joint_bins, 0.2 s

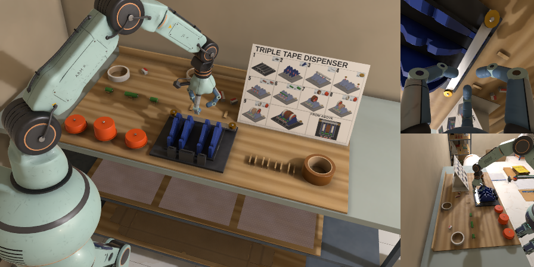R joints 33 40 86 6 48 -37, 464 -310 98, 0 0 -100, 100 1 0, 36, tips 0 -26 132, 23 13 132, -23 13 133. Torso joints 280. Base. Camera -607 -635 1035, 69 21 -69, 32 -95 3

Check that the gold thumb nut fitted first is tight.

133 132 121 128 131 97 65 128 128 128 128 128 128 128 128 128 128 128 128 128
